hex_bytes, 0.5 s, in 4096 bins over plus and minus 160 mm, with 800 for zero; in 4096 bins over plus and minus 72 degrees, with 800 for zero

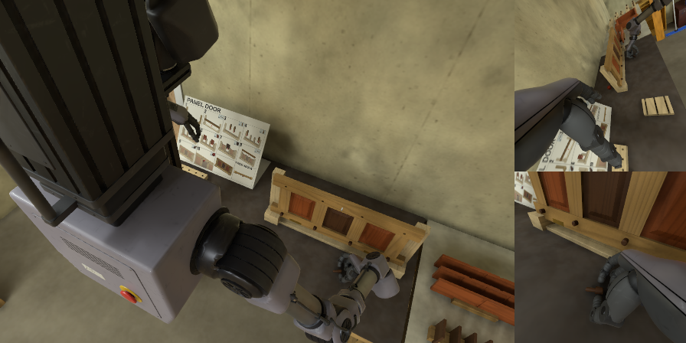R 330 1138 533, -47 88 5, 21 6 98, 13, tips 16 26 108, 23 66 110, 5 44 74, -11 40 66, -27 38 59. L -246 767 837, -1 100 0, -100 -1 -5, 96, tips 15 12 123, 26 -105 124, 5 -106 125, -16 -106 122, -40 -102 103. Base. Camera 1141, 2 74 67, 100 -2 0

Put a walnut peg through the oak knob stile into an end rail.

7E280C8317FC7FF806DC2800800800800800800800800800800800800800800800800800800800800800000800800800800800800800800800800800800800800800800800800
